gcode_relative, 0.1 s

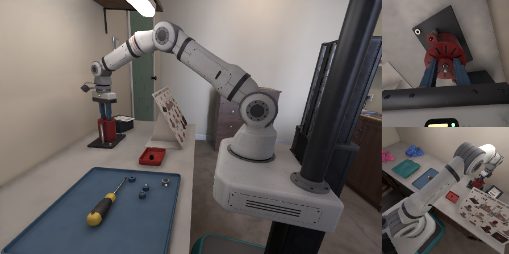R 741 -126 913, 0 0 -100, 98 -21 0, 29. Base. Camera 156 613 1164, 19 -93 -31, -97 -22 6

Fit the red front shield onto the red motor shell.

G91 G1 X-0.1 Y0.5 Z0.0 A0.0 B0.0 C-0.2 S0.0
